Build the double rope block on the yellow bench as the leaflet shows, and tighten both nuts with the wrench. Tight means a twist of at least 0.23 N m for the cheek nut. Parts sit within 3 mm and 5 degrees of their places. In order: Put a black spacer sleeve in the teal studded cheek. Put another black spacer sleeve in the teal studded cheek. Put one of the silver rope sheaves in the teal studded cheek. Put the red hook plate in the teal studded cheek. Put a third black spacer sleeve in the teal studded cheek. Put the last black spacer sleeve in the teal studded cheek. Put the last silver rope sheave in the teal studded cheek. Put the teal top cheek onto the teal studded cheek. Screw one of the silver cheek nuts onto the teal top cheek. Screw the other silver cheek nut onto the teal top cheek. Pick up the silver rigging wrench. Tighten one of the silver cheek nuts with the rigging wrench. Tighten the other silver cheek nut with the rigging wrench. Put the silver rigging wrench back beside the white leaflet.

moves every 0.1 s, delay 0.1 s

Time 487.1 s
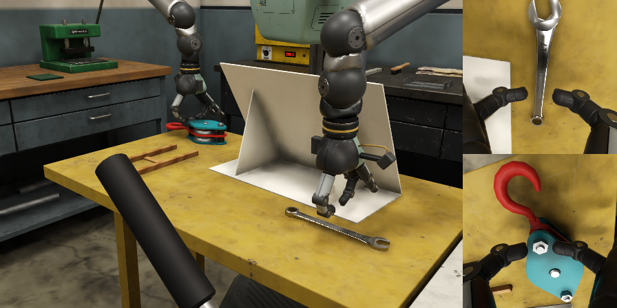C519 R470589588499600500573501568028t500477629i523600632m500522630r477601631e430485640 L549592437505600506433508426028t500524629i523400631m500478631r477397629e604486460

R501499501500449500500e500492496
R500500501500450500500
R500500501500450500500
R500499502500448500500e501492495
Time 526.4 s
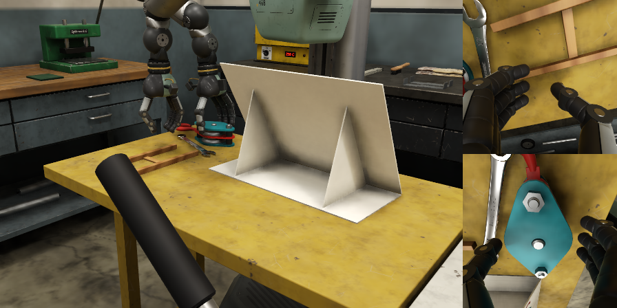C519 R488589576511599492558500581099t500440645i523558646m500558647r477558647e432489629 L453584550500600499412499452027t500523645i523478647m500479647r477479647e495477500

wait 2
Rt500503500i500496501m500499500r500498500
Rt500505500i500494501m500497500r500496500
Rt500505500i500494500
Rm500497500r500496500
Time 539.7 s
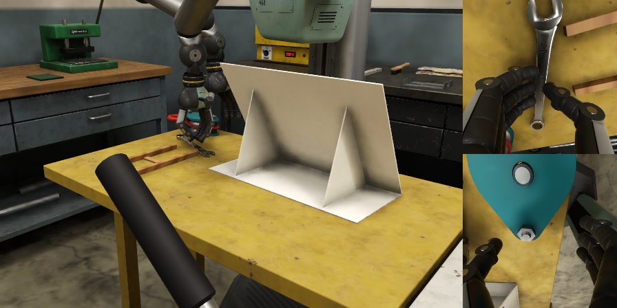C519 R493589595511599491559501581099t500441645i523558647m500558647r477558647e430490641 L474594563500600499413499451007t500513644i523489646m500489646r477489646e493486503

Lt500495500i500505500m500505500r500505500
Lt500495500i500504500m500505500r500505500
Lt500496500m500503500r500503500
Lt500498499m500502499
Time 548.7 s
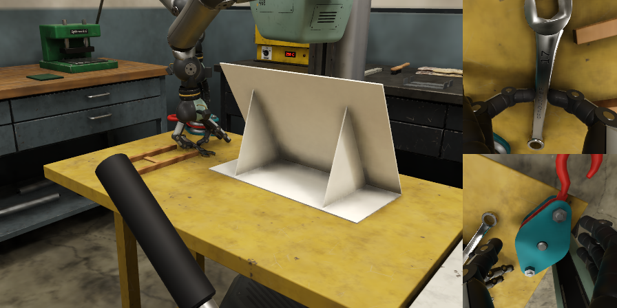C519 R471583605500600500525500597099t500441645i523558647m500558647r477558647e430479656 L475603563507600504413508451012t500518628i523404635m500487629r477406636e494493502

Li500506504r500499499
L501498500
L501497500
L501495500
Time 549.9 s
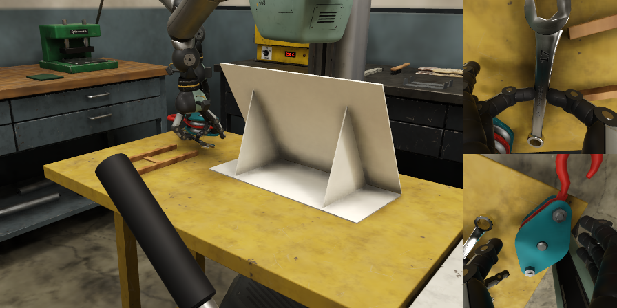C519 R471583605500600500525500597099t500441645i523558647m500558647r477558647e430479656 L474596563507600504413509451011t500517629i523420644m500488632r477411640e495489501

L502498500i500501501m500509495r500501500
hold
hold
L498499496501498499500
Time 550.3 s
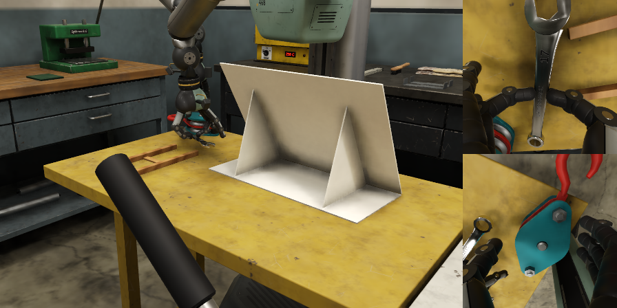C519 R471583605500600500525500597099t500441645i523558647m500558647r477558647e430479656 L474596563508600504413509451011t500517629i523421645m500488632r477415643e495488500

L496499492501495499500
L494499487501492499500
L492499484501490498500
L490498482502489498500e506498489
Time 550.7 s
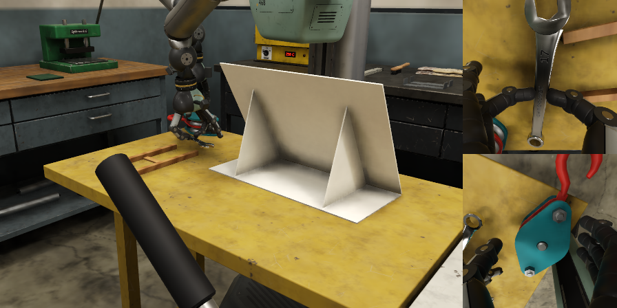C519 R471583605500600500525500597099t500441645i523558647m500558647r477558647e430479656 L472596560509599506417510445011t500517629i523422645m500488632r477417644e496489498

Re500497499 L491498483502489498500
L491499483502489498500
L492500484502489498500
L494504488501492499500
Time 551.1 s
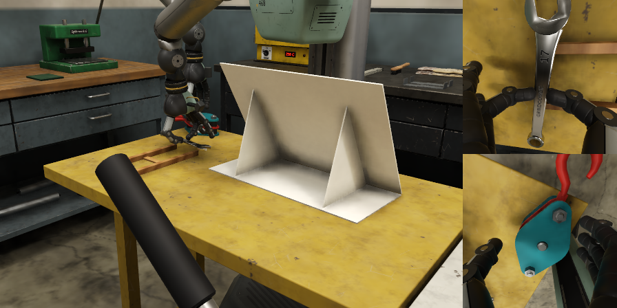C519 R471583605500600500525500597099t500441645i523558647m500558647r477558647e430479656 L468595553511599510428515432011t500517629i523422645m500488632r477417644e499488493

L496507493501496500500
L499507497500498500500
L501506499
hold
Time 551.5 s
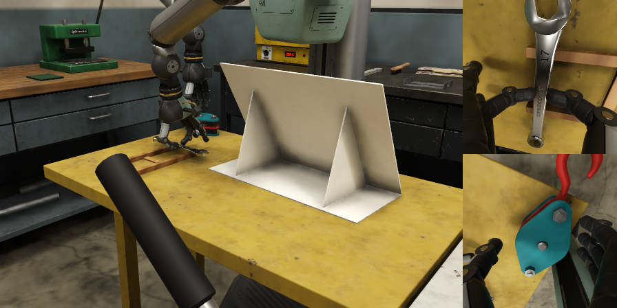C519 R471583605500600500525500597099t500441645i523558647m500558647r477558647e430479656 L465598549511599513434517427011t500517629i523422645m500488632r477417644e500491491

hold
hold
L501500500t500498499m500505497r500497498
Lt500501500m500501500r500499500
Lm500499500
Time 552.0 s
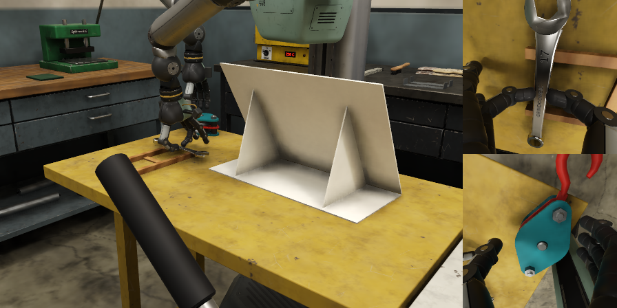C519 R471583605500600500525500597099t500441645i523558647m500558647r477558647e430479656 L465599549511599512434517426011t500516629i523422645m500488632r477417644e500491492

Lt500501500
Lt500502500m500498500
Li500498499m500497500
Lt500505500i500493496m500492500r500495497
Lt500508501i500486492m500491499r500489493
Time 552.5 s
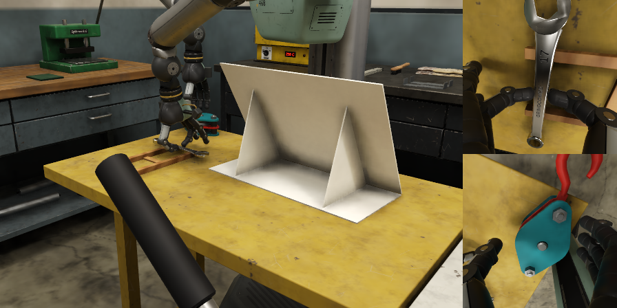C519 R471583605500600500525500597099t500441645i523558647m500558647r477558647e430479656 L465599549511599512434517426015t500518629i523421645m500485632r477416643e500491492

Lt500508501i500484490m500491499r500491494
Lt500505500i500487491m500495499r500489492
Lt500502500i500489492r500493495
Li500492494
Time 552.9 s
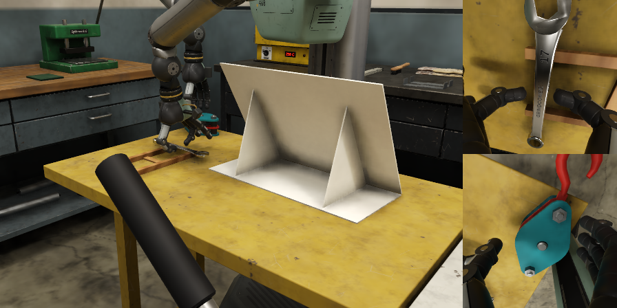C519 R471583605500600500525500597099t500441645i523558647m500558647r477558647e430479656 L465599549511599512434517426031t500525629i523405635m500476631r477406637e500491492

Li500494495r500495496
Lr500494495
hold
hold
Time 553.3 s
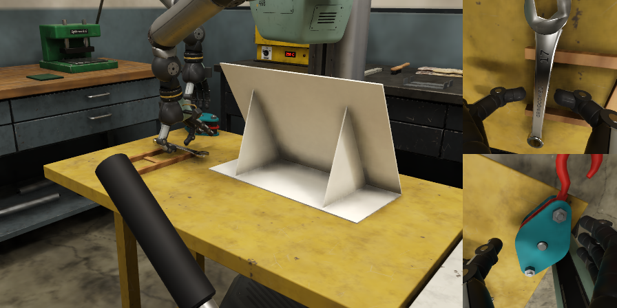C519 R471583605500600500525500597099t500441645i523558647m500558647r477558647e430479656 L465599549511599512434517426032t500526629i523398630m500476630r477399631e500491492

L501497500498500502500
L501494500496500504500
L501492500496500504500
L501493500496500504500
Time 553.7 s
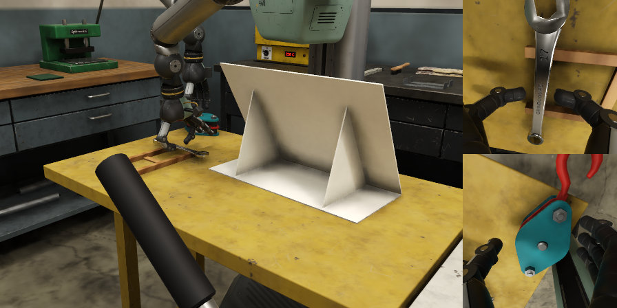C519 R471583605500600500525500597099t500441645i523558647m500558647r477558647e430479656 L465598549507599509434511426032t500526629i523398629m500476630r477398630e500490492

L501493500495501505500
L501493500495501504500
L501495501496500503500
L501496501497500502500
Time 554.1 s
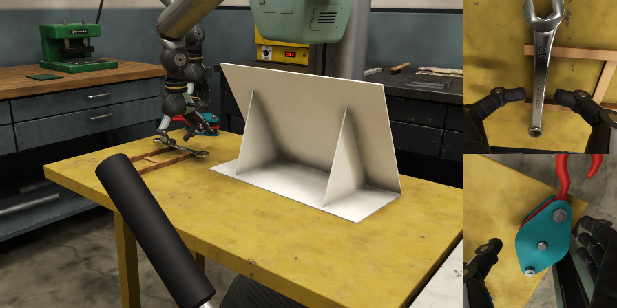C519 R471583605500600500525500597099t500441645i523558647m500558647r477558647e430479656 L465595549501600502433502426032t500526629i523398629m500476630r477398629e499488493

hold
L501499499500500501500
hold
hold
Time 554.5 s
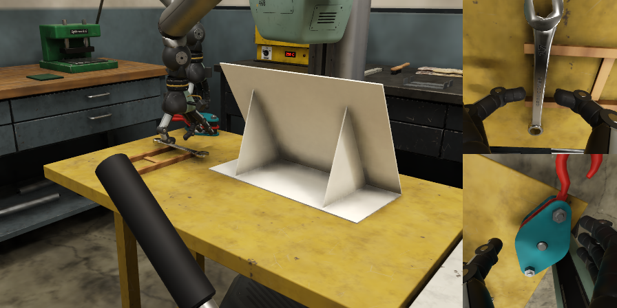C519 R471583605500600500525500597099t500441645i523558647m500558647r477558647e430479656 L465595549500600500433500426032t500526629i523398629m500476630r477398629e499487493

L501499500
Lt500505506i500504503m500494506r500504503
Lt500519515i500512510m500479515r500513510
Lt500538517i500522514m500461516r500518512
Lt500540512i500524515m500458510r500521512
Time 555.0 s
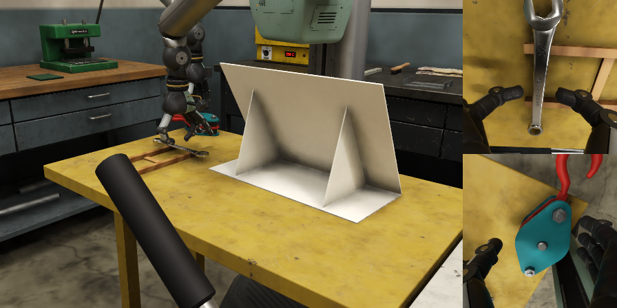C519 R471583605500600500525500597099t500441645i523558647m500558647r477558647e430479656 L464595549500600500433500426044t500531635i523401632m500469637r477404634e499487493

Lt500533503i500519509r500514506
Lt500519498
Lt500509498m500495499
Lr500500499
